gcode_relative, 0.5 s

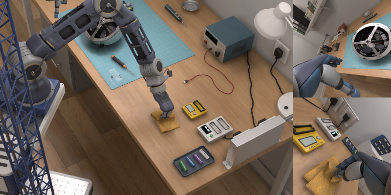R 326 -644 796, 0 0 -100, -70 -71 0, 0, tips 12 30 105, 18 42 105, 2 41 105, -11 38 102. L 631 -94 993, 0 0 -100, -100 0 0, 81, tips 13 10 103, 18 -89 104, 3 -89 105, -11 -90 102. Camera -909 -828 2313, 65 14 -75, 24 -97 2

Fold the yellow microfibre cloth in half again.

T1 G91 G1 X-3.5 Y-3.6 Z-14.0
T1 M100 (thumb) -1.0 -10.8 8.9
T1 M100 (index) 1.0 9.0 6.0
T1 M100 (middle) -1.1 6.6 2.5
T1 M100 (ring) 0.0 6.1 1.1
T2 G91 G1 X-0.1 Y-0.3 Z0.0
